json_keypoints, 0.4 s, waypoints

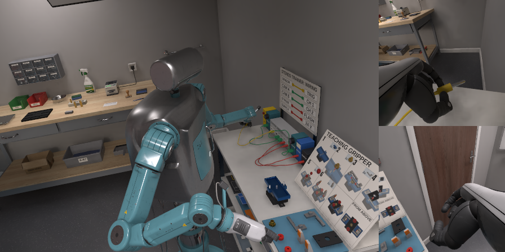R 399 -360 263, 39 60 -70, 84 -54 0, 12, tips 17 28 106, 18 66 108, 6 43 74. L 229 725 33, 25 40 -88, 88 -48 3, 2, tips 18 -34 106, 20 -58 108, 7 -45 63. Base. Camera 425 -960 933, -30 84 -45, 95 28 -13
{"right": {"points": [352.2, -432.5, 346.2, 385.9, -351.9, 262.4, 412.4, -369.0, 262.6], "thumb": [16.9, 28.1, 106.0], "index": [17.6, 65.7, 108.0], "middle": [6.5, 43.5, 74.3]}, "left": {"points": [199.5, 676.7, 138.2, 238.9, 719.9, 32.9, 219.3, 730.6, 32.3], "thumb": [17.9, -34.1, 105.7], "index": [20.0, -57.9, 107.7], "middle": [6.6, -45.1, 62.6]}, "base": [0.0, 0.0, 0.000]}

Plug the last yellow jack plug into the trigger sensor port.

{"right": {"points": [352.3, -432.6, 346.1, 386.0, -352.0, 262.4, 412.5, -369.1, 262.5], "thumb": [16.6, 27.3, 106.0], "index": [17.6, 65.6, 108.0], "middle": [6.5, 43.6, 73.8]}, "left": {"points": [200.3, 702.9, 142.8, 251.2, 726.7, 36.3, 237.2, 740.9, 34.7], "thumb": [18.8, -41.2, 102.4], "index": [20.6, -49.9, 103.3], "middle": [6.6, -45.0, 62.1]}, "base": [0.1, 0.1, 0.000]}
